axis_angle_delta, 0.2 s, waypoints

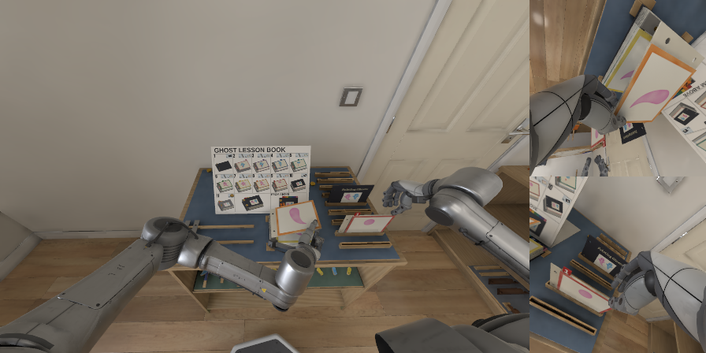R 424 -528 977, 0 0 -100, 98 -18 0, 18, tips 16 33 134, 25 68 135, 6 68 135, -12 69 131. L 444 -265 921, 76 -64 8, 6 19 98, 0, tips 17 -42 134, 26 -58 135, 7 -57 135, -11 -47 60. Base. Head -12 41. Camera 136 -21 1464, 73 -15 -66, -20 -98 0

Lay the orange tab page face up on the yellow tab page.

right position: 0.0 0.0 0.0; gripper: 1.8; thumb: 0.0 0.0 0.0; index: 0.0 0.0 0.0; middle: 0.0 0.0 0.0; ring: 0.0 0.0 0.0
left position: 0.0 -0.1 0.0; rotation: 0.74 -0.28 -0.61 0.1; gripper: 0.0; thumb: -0.1 -1.6 -0.6; index: -0.2 1.0 -0.4; middle: 0.0 0.7 -0.4; ring: 0.0 0.0 0.0
base: 0.0 0.0 0.0
